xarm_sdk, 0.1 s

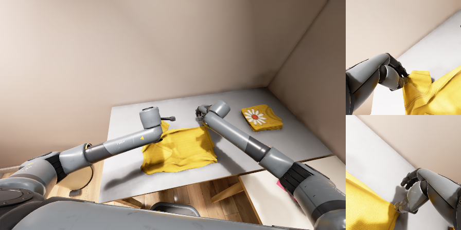R 628 -113 845, -1 0 -100, 94 34 -1, 51, tips 17 13 124, 27 81 125, 6 81 125, -16 81 121. L 535 142 907, 5 1 -100, -95 -29 -5, 0, tips 17 -43 122, 24 -57 124, 6 -55 124, -13 -52 121. Base. Camera 126 8 1487, 62 7 -78, 11 -99 0
right.set_servo_cartesian([627.8, -113.0, 845.2, -179.6, 0.0, 109.7])
right.set_gripper_position(455)
right.move_thumb(16.6, 12.8, 123.6)
right.move_index(26.6, 80.8, 124.6)
right.move_middle(5.6, 80.7, 124.6)
right.move_ring(-15.6, 80.5, 121.3)
left.set_servo_cartesian([535.0, 142.0, 906.6, -177.0, -0.5, -72.9])
left.set_gripper_position(0)
left.move_thumb(17.3, -43.1, 121.5)
left.move_index(24.4, -57.1, 124.0)
left.move_middle(5.6, -54.9, 123.7)
left.move_ring(-13.0, -52.2, 121.4)
base.move(0.0, 0.0, 0.0)

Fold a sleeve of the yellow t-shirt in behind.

right.set_servo_cartesian([627.7, -112.9, 845.3, -179.6, 0.1, 109.7])
right.set_gripper_position(457)
right.move_thumb(16.6, 12.5, 123.6)
right.move_index(26.5, 81.2, 124.6)
right.move_middle(5.6, 80.8, 124.6)
right.move_ring(-15.4, 80.2, 121.3)
left.set_servo_cartesian([521.4, 139.7, 920.5, -176.6, -0.1, -72.9])
left.move_thumb(18.5, -49.2, 119.4)
left.move_index(23.4, -51.1, 121.9)
left.move_middle(5.6, -54.0, 123.4)
left.move_ring(-13.2, -52.1, 121.4)
